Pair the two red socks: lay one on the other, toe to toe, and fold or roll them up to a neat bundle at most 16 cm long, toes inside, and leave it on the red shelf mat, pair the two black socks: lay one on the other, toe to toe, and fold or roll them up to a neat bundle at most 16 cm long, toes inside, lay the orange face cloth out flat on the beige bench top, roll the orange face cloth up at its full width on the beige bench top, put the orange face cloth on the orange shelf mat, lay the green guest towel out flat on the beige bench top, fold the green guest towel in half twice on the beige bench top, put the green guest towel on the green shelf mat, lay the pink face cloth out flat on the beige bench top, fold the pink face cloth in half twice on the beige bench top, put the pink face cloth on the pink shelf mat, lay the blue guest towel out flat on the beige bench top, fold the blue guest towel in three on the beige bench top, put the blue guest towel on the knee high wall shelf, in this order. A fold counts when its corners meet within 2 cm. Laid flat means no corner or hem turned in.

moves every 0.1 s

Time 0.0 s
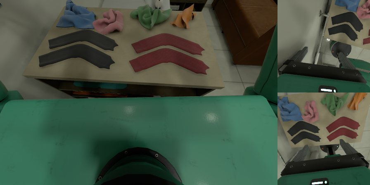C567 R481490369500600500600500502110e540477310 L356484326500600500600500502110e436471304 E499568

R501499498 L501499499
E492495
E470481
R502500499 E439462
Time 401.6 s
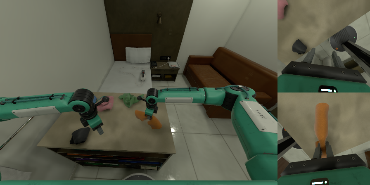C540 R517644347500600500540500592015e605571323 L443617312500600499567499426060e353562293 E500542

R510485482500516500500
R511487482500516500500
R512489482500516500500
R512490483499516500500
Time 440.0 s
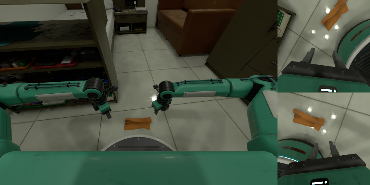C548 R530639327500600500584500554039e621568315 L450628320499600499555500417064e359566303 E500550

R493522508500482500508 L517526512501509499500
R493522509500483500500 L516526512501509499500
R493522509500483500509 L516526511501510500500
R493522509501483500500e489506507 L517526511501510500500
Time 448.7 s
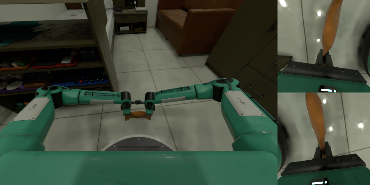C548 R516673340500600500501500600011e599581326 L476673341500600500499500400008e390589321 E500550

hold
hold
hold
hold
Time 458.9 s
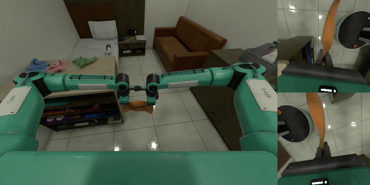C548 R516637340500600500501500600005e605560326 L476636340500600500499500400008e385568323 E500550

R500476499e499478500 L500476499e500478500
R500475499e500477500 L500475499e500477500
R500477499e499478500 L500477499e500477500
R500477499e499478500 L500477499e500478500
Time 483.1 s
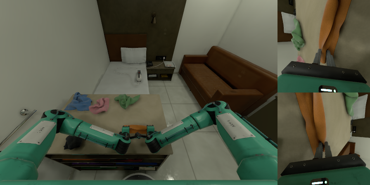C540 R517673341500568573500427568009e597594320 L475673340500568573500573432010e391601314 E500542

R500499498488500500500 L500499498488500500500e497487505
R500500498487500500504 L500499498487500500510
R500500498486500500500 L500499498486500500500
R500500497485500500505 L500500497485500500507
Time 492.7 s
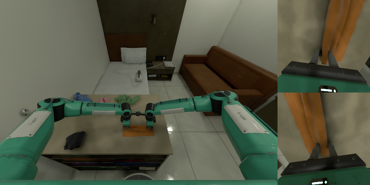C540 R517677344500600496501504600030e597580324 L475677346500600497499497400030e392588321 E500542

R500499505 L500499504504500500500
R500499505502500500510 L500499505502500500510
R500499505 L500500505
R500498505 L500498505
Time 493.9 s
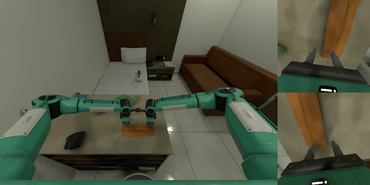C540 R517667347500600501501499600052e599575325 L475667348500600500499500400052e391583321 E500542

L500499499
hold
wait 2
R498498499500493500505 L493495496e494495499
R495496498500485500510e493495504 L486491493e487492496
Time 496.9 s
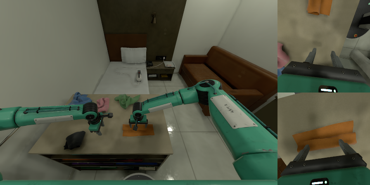C540 R497668340500600500400500501104e579571332 L434652327500600500499500400052e353569291 E500542

R501512499
R501512499
R501512499
R501511499
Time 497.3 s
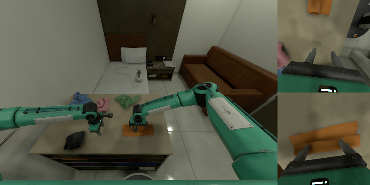C540 R496673340500600500400500501104e578574332 L434652327500600500499500400052e352569291 E500542

R501507499
hold
hold
hold
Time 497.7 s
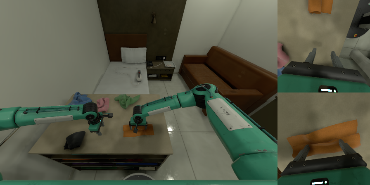C540 R496675340500600500400500501104e578576332 L434652327500600500499500400052e352569291 E500542

hold
hold
hold
L502499499
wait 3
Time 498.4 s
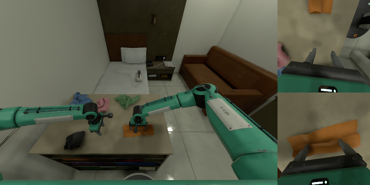C540 R496675340500600500400500501104e578576332 L434652327500600500499500400052e353569291 E500542

R501499498500507500500
R501500497500514500500
R502500497500517500500e500502499
R502499497500517500500
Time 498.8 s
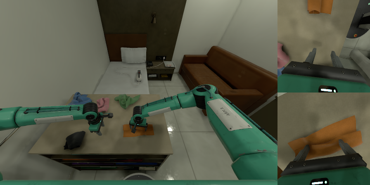C540 R497676340500600500402500518104e579577331 L434652327500600500499500400052e353569291 E500542

R501499497500517500500
R501499496500518500500
R501499497501518500500
R501499497500517500500
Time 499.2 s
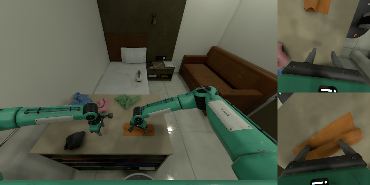C540 R497676339500600500408500540104e580579331 L434653327500600500499500400052e353569291 E500542

R501499497500517500500
R502499497500517500500
R502500496500517500500e500502500
R501500497500517500500
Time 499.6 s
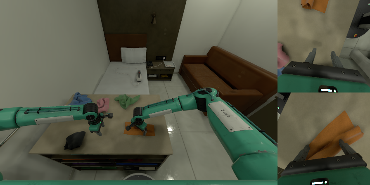C540 R497676338500600500424500565104e581580330 L434653327500600500499500400052e353569291 E500542

R500499497500517500500
R501499497500517500500
R502499496500517500500
R502499496500517500500
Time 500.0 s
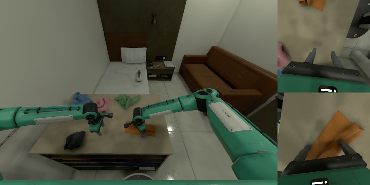C540 R497676337500600500443500582104e581582330 L434652327500600500499500400052e353569291 E500542

R502499496500517500500
R501499496500517500500
R502500495500517500500
R502500495500517500500
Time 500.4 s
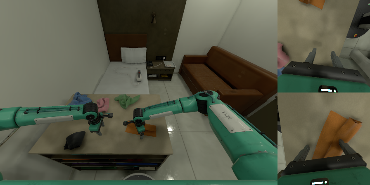C540 R497676335500600500466500594104e583584329 L434652327500600500499500400052e353569291 E500542

R502499495500518500500
R501499495500517500500e501503499
R502500494500517500500e501503499
R502499495500517500500
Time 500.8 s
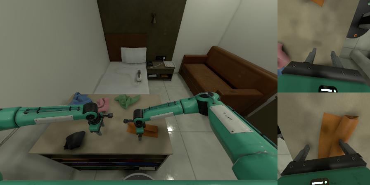C540 R498676334500600500488500599104e584586328 L434652327500600500499500400052e352569291 E500542

R502499495500517500500
R502499495500517500500
R501500495500517500500
R501500494500517500500
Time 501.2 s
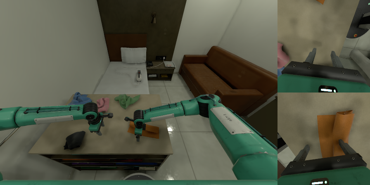C540 R498676332500600500518500598104e585588327 L434652327500600500499500400052e352569291 E500542

R502499494500517500500
R502499495500516500500
R501499497500510500500
hold
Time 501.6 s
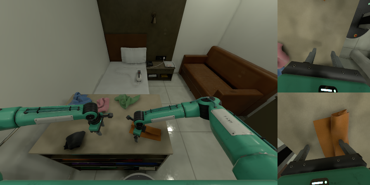C540 R498675330500600500538500592104e586591325 L434652327500600500499500400052e352569291 E500542

hold
hold
R501500497500507500500
R502499495500515500500e501503498
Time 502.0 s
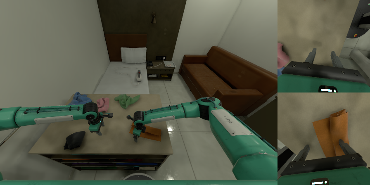C540 R499676329501600500545500589104e586591325 L434652327500600500499500400052e353569291 E500542

R502499494500518500500e502503498
R501499494501517500500
R501500493500517500500
R501499493500517500500
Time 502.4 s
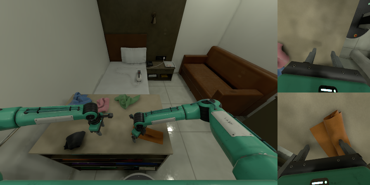C540 R499676327501600500567500574104e587594324 L434652327500600500499500400052e353569291 E500542

R502499493500517500500
R502499493500517500500
R502500494500518501500
R501500494500517500500
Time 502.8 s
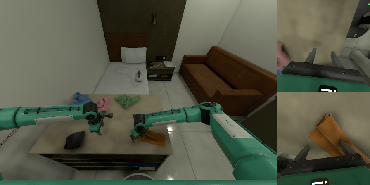C540 R499676325500600500582500557104e589597322 L434652327500600500499500400052e353569291 E500542

R501499493500517500500
R501499492500517500500e502505497
R502500493501517500500
R502500494501517500500
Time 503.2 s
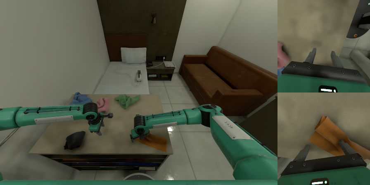C540 R499676322501600500594499534104e590600320 L434652327500600500499500400052e353569291 E500542

R501499493500517500500
R501499493500517500500
R501499494500517500500
R501500493500516501500
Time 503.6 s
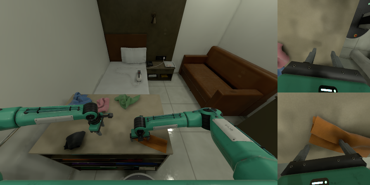C540 R499676319501600500600499505104e590604318 L434652327500600500499500400052e353569291 E500542

R502500489500510501500
R502499486e501501499
R502499485
R501499485500500500500
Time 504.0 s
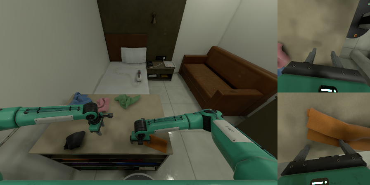C540 R500675314500600500600500500104e591605317 L434652327500600500499500400052e352569291 E500542

R501500484
R501499484
R501499485
R501499485
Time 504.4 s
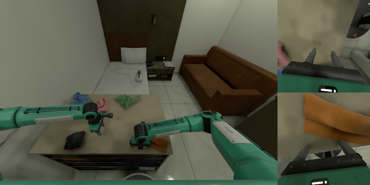C540 R500676308500600500600500499104e592607316 L434652327500600500499500400052e352569291 E500542

R501499484
R501500485
R501500490
hold
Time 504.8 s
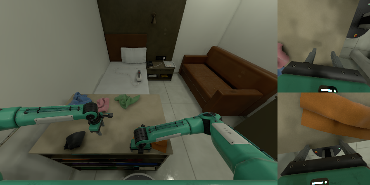C540 R500676303500600500600500499104e591609314 L434652327500600500499500400052e352569292 E500542

hold
hold
hold
R501481499
R502465498500499500500e501483510
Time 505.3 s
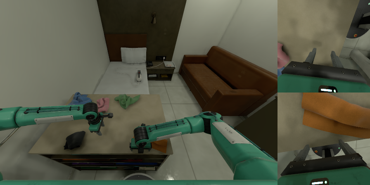C540 R500670303500600500600500499104e592608315 L434652327500600500499500400052e352569291 E500542

R503472500500492500500
R504489502500485500500
R505497502500482500500
R504498502500481500500
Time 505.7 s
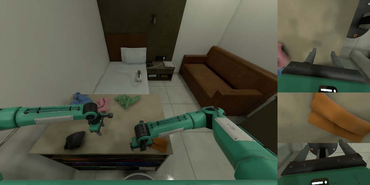C540 R502665304500600500598500521104e593602318 L434652327500600500499500400052e352569291 E500542

R504497502500481500500
R505497502500482500500
R505497502500482500500
R505497502500482500500e502486506
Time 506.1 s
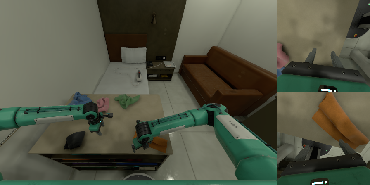C540 R503665305500600500590500544104e594597320 L434652327500600500499500400052e352569291 E500542

R505498502500482500500
R505498502500482500500
R505497502500482500500
R505497502500481500500
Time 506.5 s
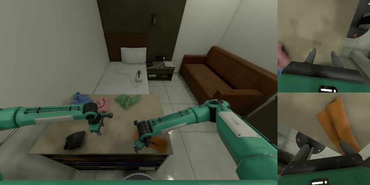C540 R505663306500600500572500570104e595592322 L434652327500600500499500400052e352569291 E500542

R505498502500481500500
R504498502500482500500
R504497502500482500500
R505497501500482500500
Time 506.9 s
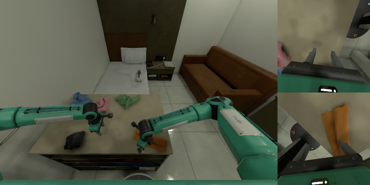C540 R507663307500600500549500587104e596588323 L434652327500600500499500400052e352569291 E500542

R505497502500482500500e502487504
R505498502500482500500e501487504
R505498502500482500500
R505497502500482500500
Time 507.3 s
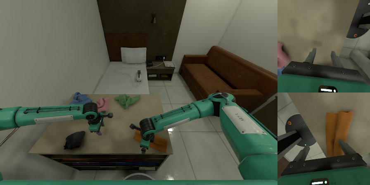C540 R508662308500600500527500596104e596583325 L434652327500600500499500400052e352569291 E500542

R505498501501482500500
R504500501501482500500
R503501501500482500500
R503501502500482500500
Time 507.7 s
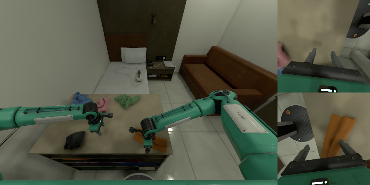C540 R510662310500600500497500600104e597580325 L434652327500600500499500400052e352569291 E500542

R504501502500482500500
R504500501500482500500
R503500501500482500500e499490502
R503500501500482500500e499490502
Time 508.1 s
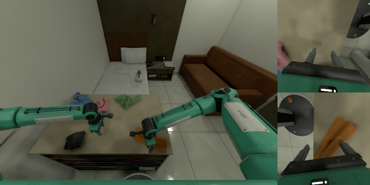C540 R511663310500600500473500596104e597577326 L434652327500600500499500400052e352569291 E500542

R503501501500483500500e500491502
R504501501500483500500
R503500501500482500500
R503500501500482500500
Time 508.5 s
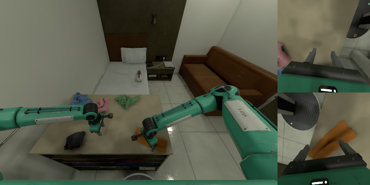C540 R512664311500600500445500584104e596574327 L434653327500600500499500400052e353569291 E500542

R503501501500482500500
R504501501500482500500
R504500501500482501500
R503500502500482500500
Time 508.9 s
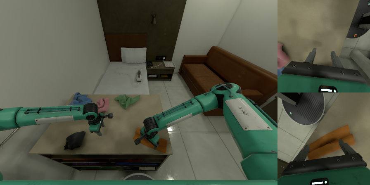C540 R513664312500600500425500566104e597571327 L434653327500600500499500400052e353569291 E500542

R503501501500483500500
R503501501500483500500
R504500501500482500500
R503500501500483500500e498492502
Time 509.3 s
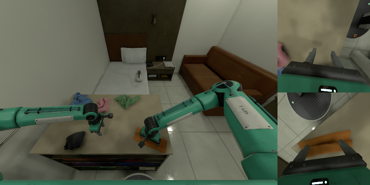C540 R514665313500600500411500546104e596568328 L434653327500600500499500400052e353569291 E500542

R502500500500490500500e498493502
hold
hold
hold
hold
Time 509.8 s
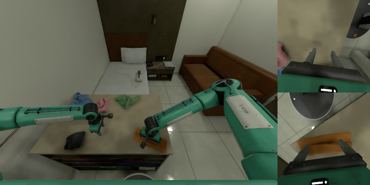C540 R515665313500600500408500538104e595567328 L434653327500600500499500400052e352569291 E500542

R505514498
R508527497500501500500
R507525497
R503516498501501501500
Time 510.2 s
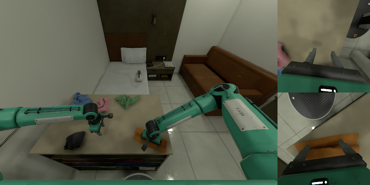C540 R517674313500600500408500539104e596572327 L434653327500600500499500400052e352569291 E500542

R501512499
R500511500500501500500
R497506504500505500500
R494501508500510500500
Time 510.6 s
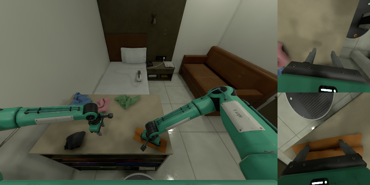C540 R516678314500600500410500544104e595576327 L434653327500600500499500400052e352569292 E500542

R493501511500513500500 L500499499
R492501511500513500500
R492501511501513500500
R493501510501513500500
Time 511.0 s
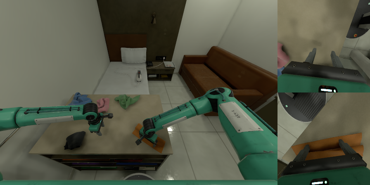C540 R512678319500600500420500561104e594578327 L434653327500600500499500400052e352569291 E500542

R493501511500513500500
R493501511500513500500e494503502
R494502510500515500500e495504501
R495502509500518500500e497506500
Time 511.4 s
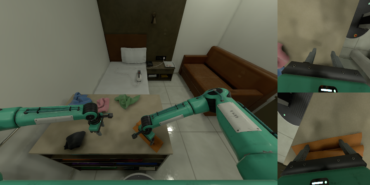C540 R509677324500600500435500576104e592579328 L434653327500600500499500400052e352569291 E500542

R496502508501519500500
R497502507501519500500
R497502507500519500500
R496502507500519500500
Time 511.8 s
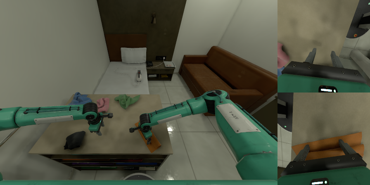C540 R507677327500600500458500591104e591581327 L434652327500600500499500400052e352569291 E500542

R496502508500519500500
R497502507500518500500
R497501507501519500500
R497501507500519500500
